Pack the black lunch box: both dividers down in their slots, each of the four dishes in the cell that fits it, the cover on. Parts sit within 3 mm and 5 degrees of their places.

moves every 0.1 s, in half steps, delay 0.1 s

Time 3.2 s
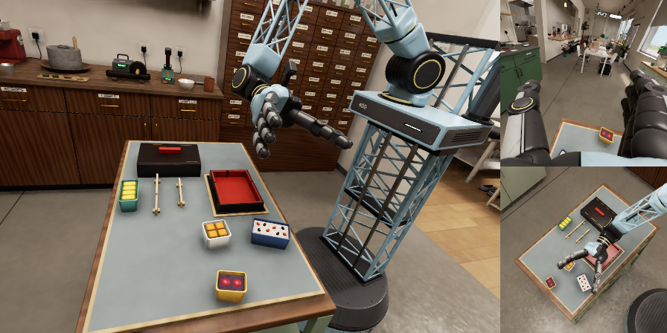C529 R533538365540510409410489459152t500408676i530590678m500590678r470590678e547433472

hold
Ri500503499r500503499
Ri500513494r500513494
Ri500520490r500520490
Ri500527483r500527483
Ri500521485r500521485
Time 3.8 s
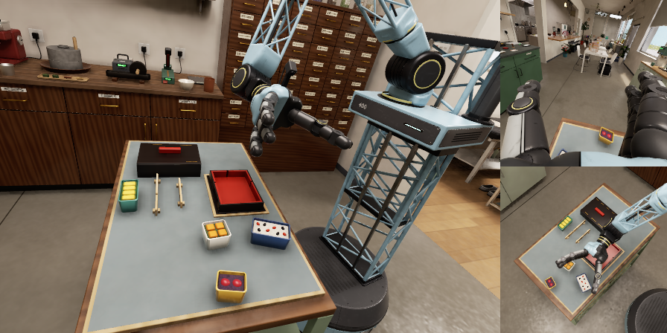C529 R533538365540510409410489459152t500408676i530606671m500590678r470606671e547433472

Ri500513489r500513489
Ri500507494r500507494
hold
hold
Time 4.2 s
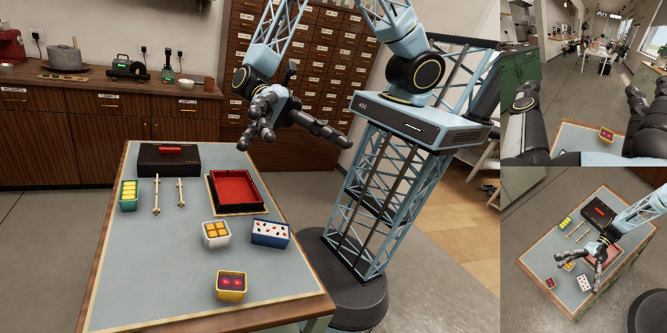C529 R533538365540510409410489459152t500407676i530624657m500590678r470624657e547433472

R493504505504502501500t500504500m500497500
R479510514507502504500t500507500m500493500
R460518522513504507500t500510500m500490500
R446524531520506511500t500510499m500490499
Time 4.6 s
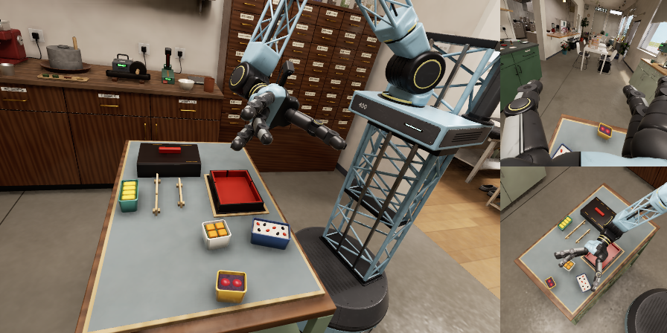C529 R530540367539514409409489459148t500413676i530625657m500584679r470625657e548433472

R439528536524508513500t500509499m500490499
R435530537524510513500t500508500m500490500
R433532536526508514500t500507500m500490500
R435532537526508514500t500506500m500490500
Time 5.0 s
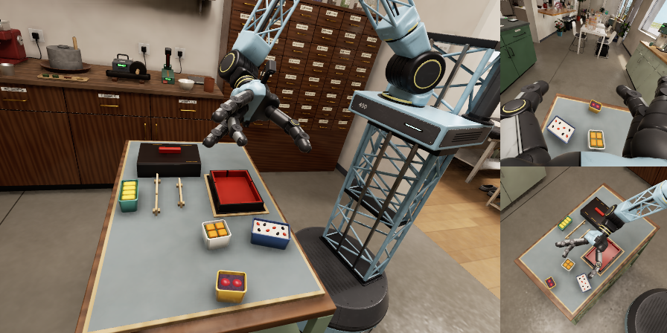C529 R517546374532531410408487463124t500424676i530625657m500571678r470625657e549430473

R435532535526510514500t500507500m500489500
R437532535526510512500t500507500m500489500
R435532535526508512500t500508499m500489500e509494479
R435534537526508512500t500509500m500489500e507498477
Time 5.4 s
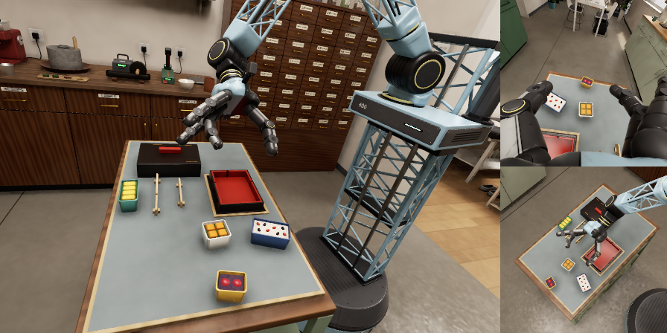C529 R503554382523549416407486466103t500431676i530625657m500558678r470625657e551429471

R435536535526508512500t500509500m500489500e505500477
R435536535526510512500t500509500m500488500e503502476
R437536535526510512500t500509500m500488500
R437536533526508514500t500509500m500488500
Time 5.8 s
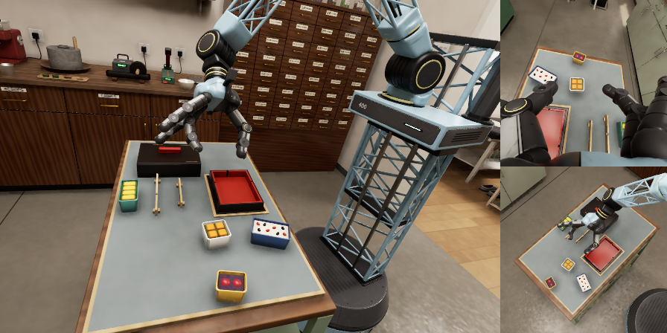C529 R489562390514565425406484468079t500441676i530625657m500544678r470625657e551430466

R437536533526508512500t500509500m500489500
R437538533526510512500t500510500m500489500
R437540533526510512500t500510500m500489500
R437540533526508512500t500511500m500490500
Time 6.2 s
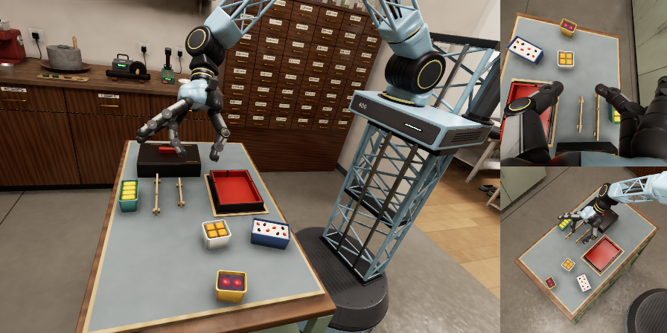C529 R475570398504578438406482471055t500452676i530625657m500530678r470625657e550432461

R437540533526508512500t500512500m500495500
R440544532526508510500t500512500m500496500
R440544530525508510500t500512500e493536449
R440548530525508510500t500512500
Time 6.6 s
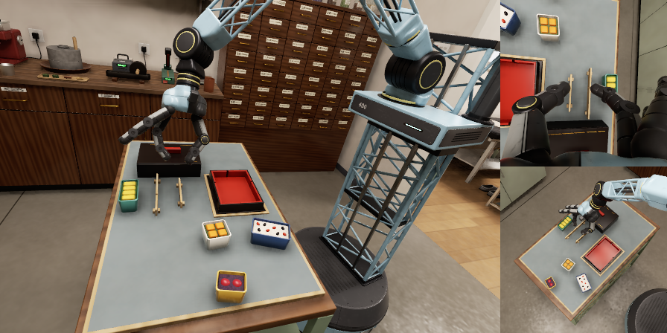C529 R461579405496588453406481473034t500465676i530625657m500522678r470625657e548438454

R445550529525508510500t500504499i500499501m500494498r500499501
R449552528523508509500t500510497i500494505m500483494r500494505
R463548520517506508500t500503500i500500501m500501501r500500501
R479540514511504506500t500503499m500500501
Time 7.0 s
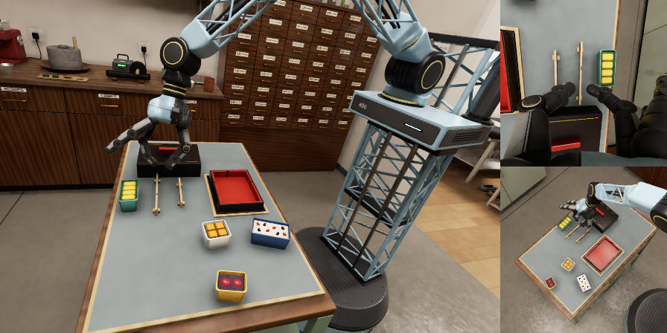C529 R449589411488594468405480475014t500475675i530622659m500512675r470622659e545448444

R490524506t500500501m500509503
R498512502
R500504500i500501499r500501499
hold
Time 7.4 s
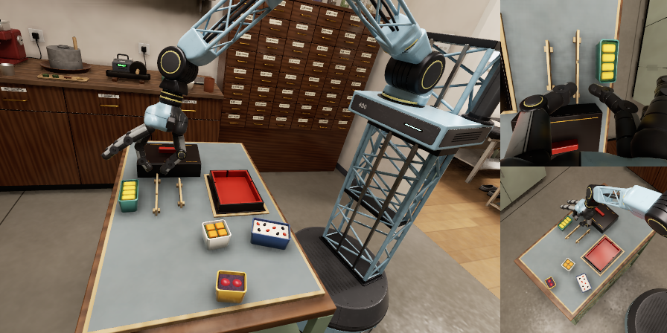C529 R447594413486595471406478475021t500476676i530624657m500520678r470624657e544452442

Rm500501500
hold
R500500500
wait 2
R499506504
R500516508
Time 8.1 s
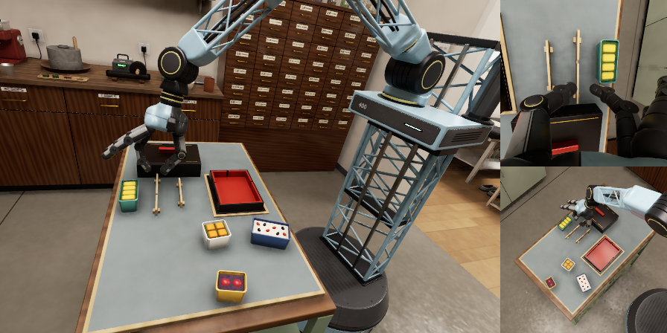C529 R447594413486595471406478475022t500476676i530624657m500521678r470624657e544452442

R500528508
R501536504
R500540502
R500540502
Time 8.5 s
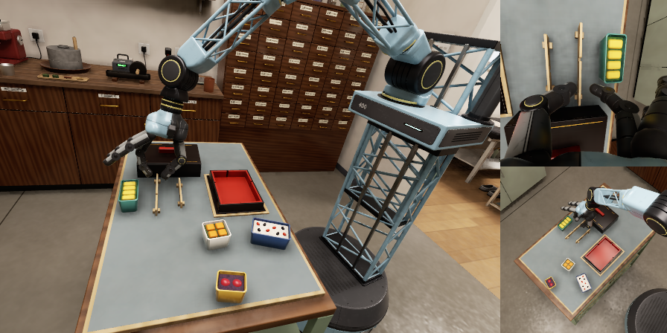C529 R447600414486595471406478475022t500476676i530624657m500521678r470624657e542455443

R500534502500502500500t500503500m500496500
R500528500t500505500m500495500e494522489
R500516498m500495500e498512491
R500506500t500505500
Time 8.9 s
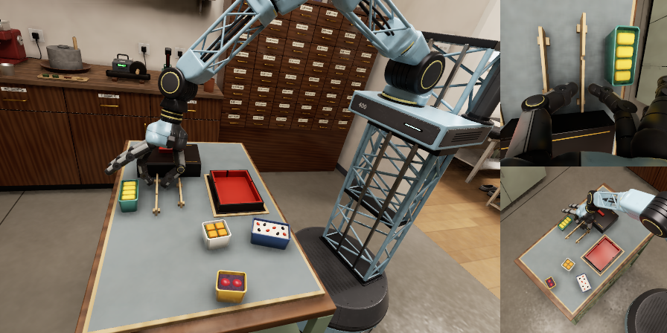C529 R447607414486595471405479476016t500479676i530624657m500518678r470624657e539460442

Rt500502500i500499501m500496499r500499501
R500500502t500504498i500496504m500492497r500496504
Rt500502500i500501500m500497500r500501500
Rt500504500i500501499m500497501r500501499
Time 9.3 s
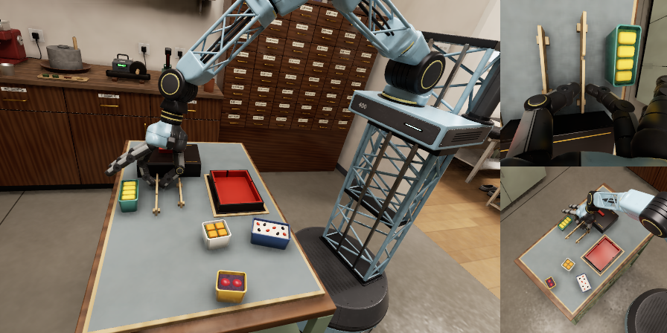C529 R447607414486595471405479476005t500483675i530623658m500511676r470623658e539461442

Rt500503501
Rt500503501m500496501
Rt500499500m500498499
Rt500502499i500502498m500494497r500502498
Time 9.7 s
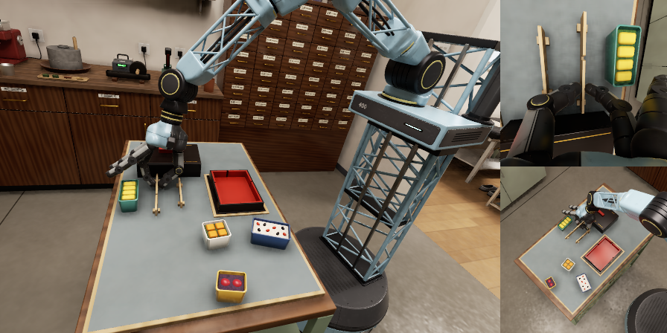C529 R447607414486595471405479476003t500485676i530621661m500511679r470621661e539461442

Rt500506497i500498501m500490495r500498501
Rt500507497i500494504m500490495r500494504
Rt500508497i500494505m500490496r500494505
Ri500496503r500496503
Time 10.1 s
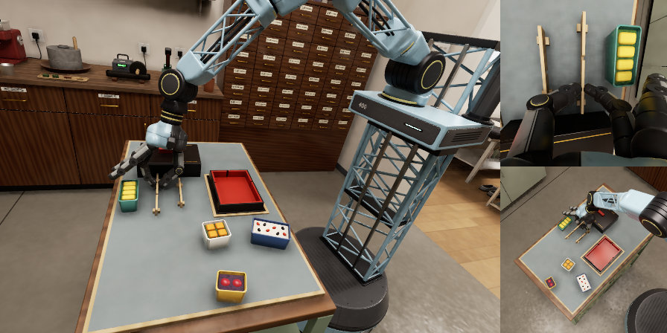C529 R447607414486595471405479476000t500485675i530612667m500509677r470612667e539461442

Ri500498501r500498501
hold
hold
R500492500i500502498r500502498
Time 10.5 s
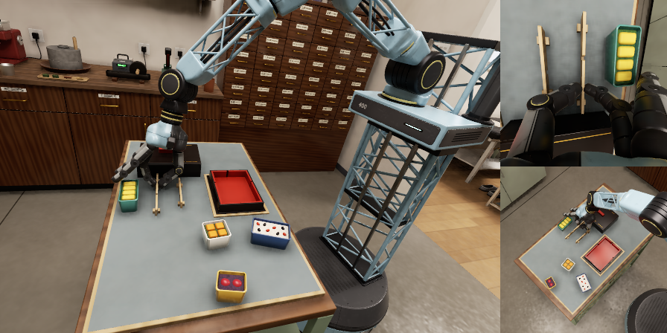C529 R447607414486595471405479476000t500486675i530605672m500509677r470605672e539461442

R500478500
R504472499500504500500
R510474500502512500500
R516482500502522500500
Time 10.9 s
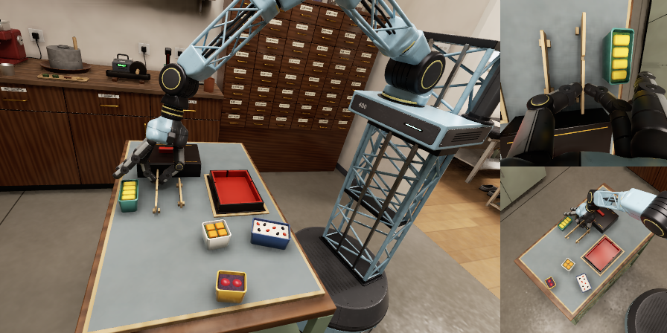C529 R448603414485595471405478478000t500486675i530602674m500509678r470602674e540458442

R521484496500530500500
R525484497500536500500
R529484498502542500500
R532486495502546500500
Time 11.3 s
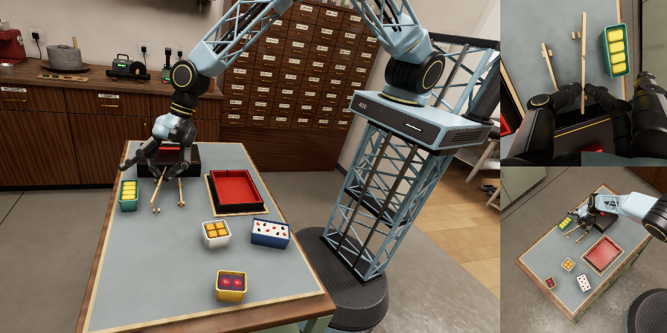C529 R452600414479595476402478500000t500486675i530602674m500509678r470602674e546452437

R532488495502548500500
R531490497502548498500
R531490497502546498500e555498426
R532490495502546498500
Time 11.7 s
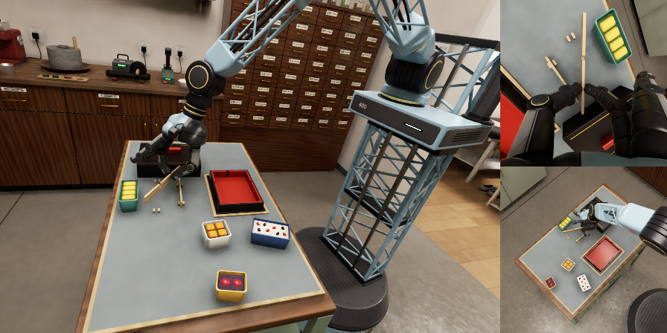C529 R459597414472595485408479534000t500486675i530602674m500509678r470602674e555447427

R534492495502548500500
R531492497504548501500
R531494497504546499500
R530494494502546498500
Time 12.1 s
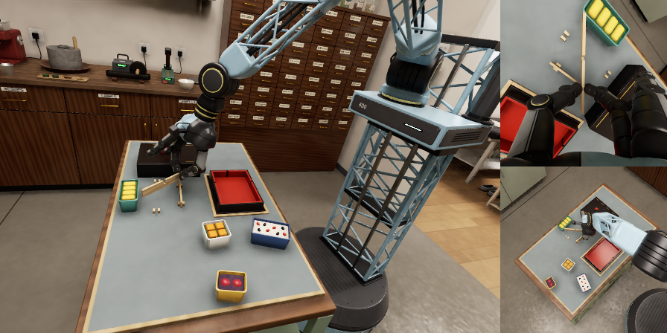C529 R465595413469595496425478563000t500486675i530602674m500509678r470602674e567448412

R531496497502548498500
R531494497502548498500
R532494495502546498500e563550428
R529496496502546498500e557552435
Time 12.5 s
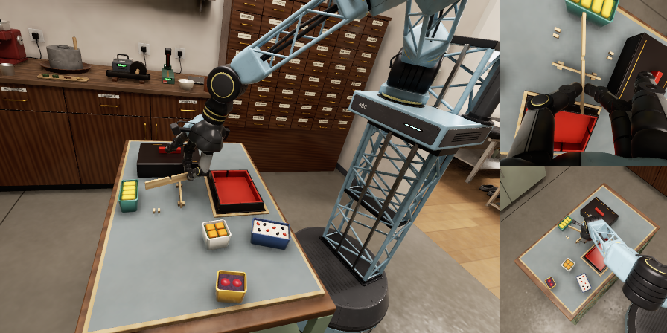C529 R472594413471595507451479585000t500486675i530602674m500509678r470602674e579455397

R529498496502548498500
R529496498502548498500
R529496498502546498500
R529496496502546498500
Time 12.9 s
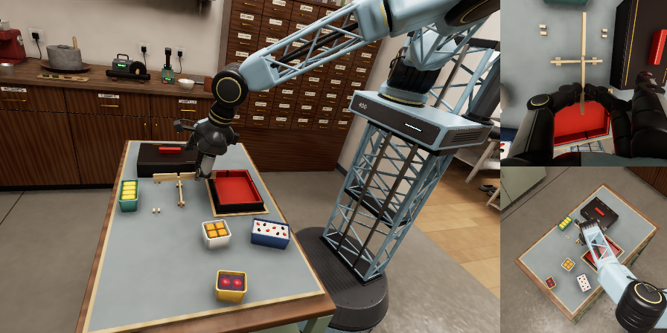C529 R478593412476596517483479596000t500486675i530602674m500509678r470602674e590464386

R529498498502548498500
R529498498502548498500
R529498498500546498500e521538478
R529498498500546498500
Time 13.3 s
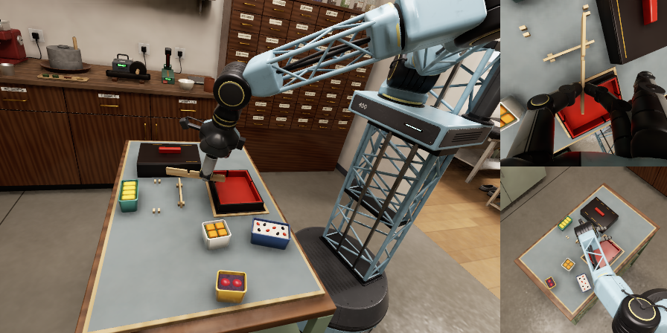C529 R485592412484596525517478596000t500486675i530602674m500509678r470602674e597472379

R529498498500548498500
R529500500500548498500
R527500500500546500500
R529500498500546500500
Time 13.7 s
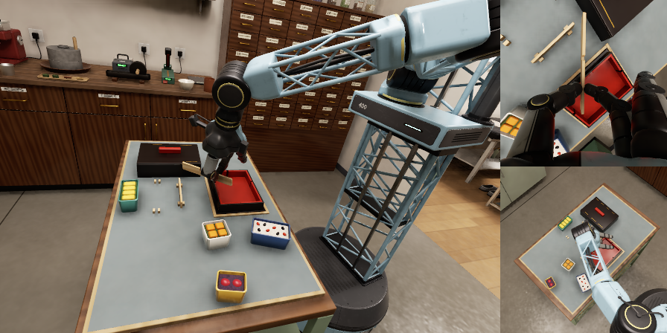C529 R491592412494596528549478584000t500486675i530602674m500509678r470602674e599478376

R529500498500548498500e501520494
R529502500498548498500e497522495
R529504500498546498500
R529504500498546498500
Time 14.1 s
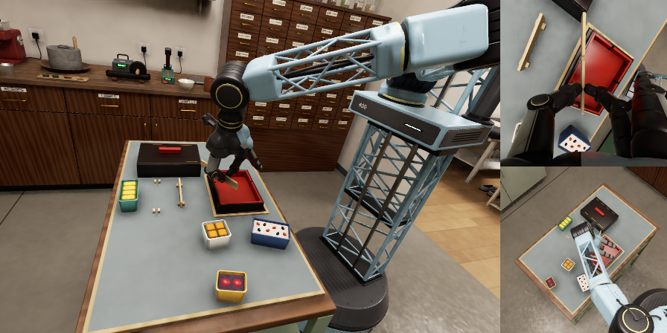C529 R498592411504596528575478563000t500486675i530602674m500509678r470602674e600482375

R527504500498544498500
R522506501500540498500
R520508500500534500500
R516510500498526500500
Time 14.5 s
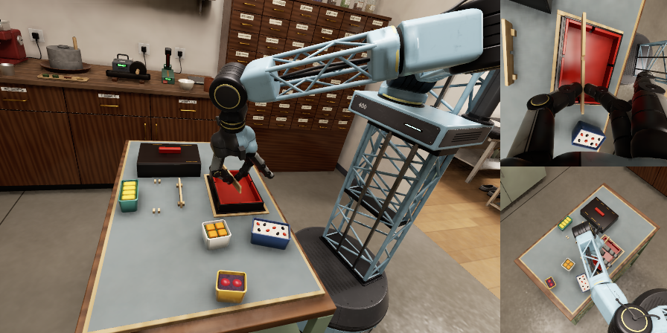C529 R503593411513596525590478537000t500486675i530602674m500509678r470602674e600484375

R510512500498516500500e496510499
R506510501500508498500
hold
R502502500500502500500
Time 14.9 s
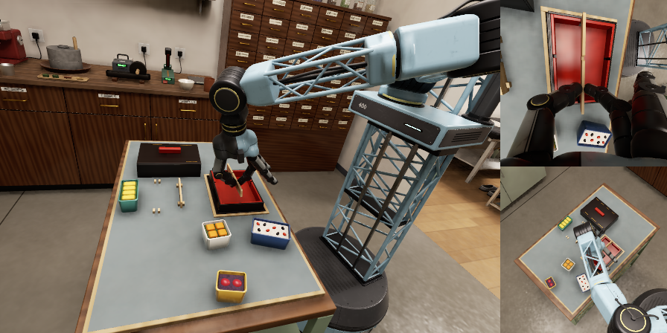C529 R506596411516596523594478527000t500486675i530602674m500509678r470602674e599486374

R500500502
hold
hold
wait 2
R500502500499500506500
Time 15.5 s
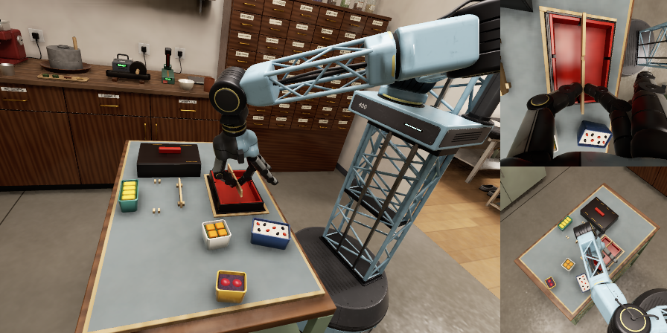C529 R506596411516596523594478526000t500486675i530602674m500509678r470602674e599486374

R500504500500500510500
R502504500499500512500
R502506502499502512500
R502506502
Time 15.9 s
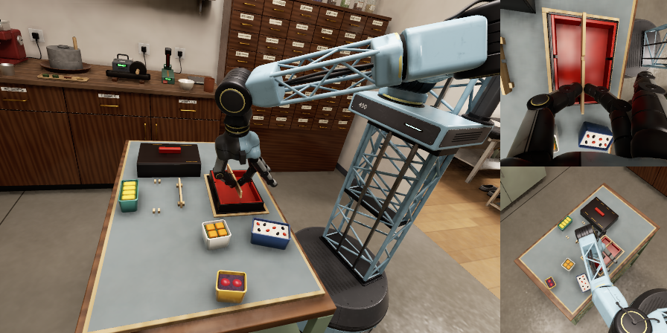C529 R506596411510597523595484526000t500486675i530602674m500509678r470602674e602486373

R502506500
R502506500
R504508501
R506508501502500502500
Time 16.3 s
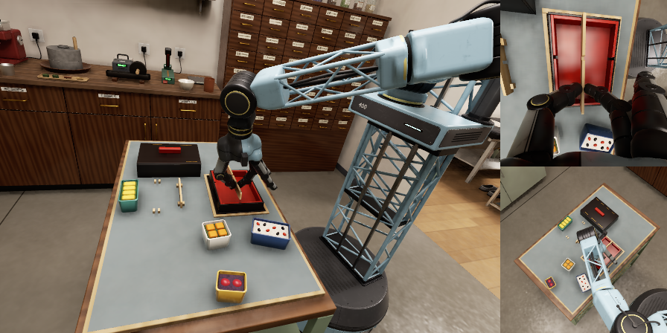C529 R506598411508597522596487525000t500486675i530602674m500509678r470602674e604486372

R503508503
R502508502502500500500
R499508504504500501500
R495508503504500501500
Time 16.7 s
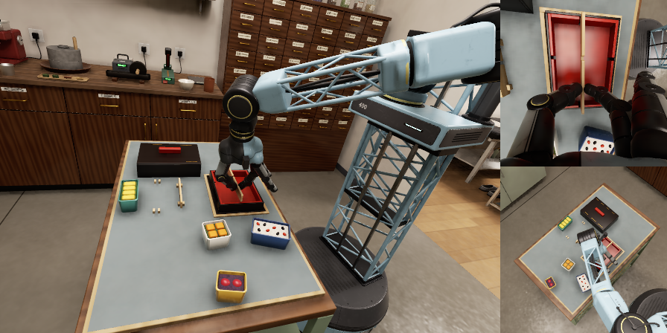C529 R507600412507597523596487525000t500486675i530602674m500509678r470602674e605487372

R494506499504500501500
R494504501504500501500
R496504501504500501500
R500506502504500501500
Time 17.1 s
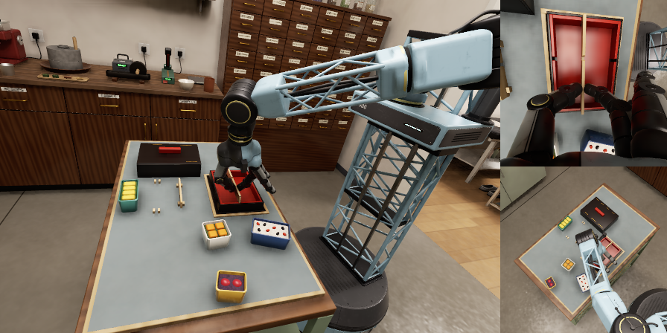C529 R505601412506596526596487525000t500486675i530602674m500509678r470602674e605490371

R502508502504500501500
R502508500504500499500
R502510498503500495500e494520499
R500512498502500492500
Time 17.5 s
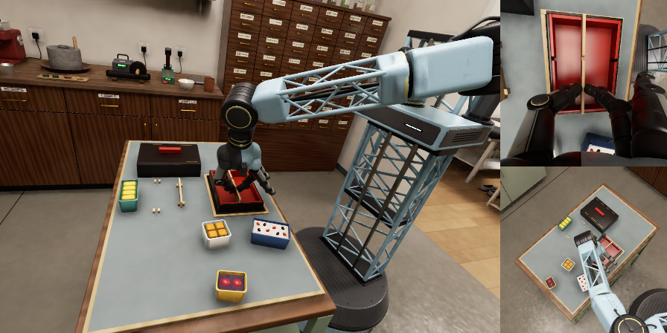C529 R506602412506596529596487524000t500486675i530602674m500509678r470602674e606492371

R498512500502500492500
R498510500502500492500
R498510500501500494500
R500508500501500496500
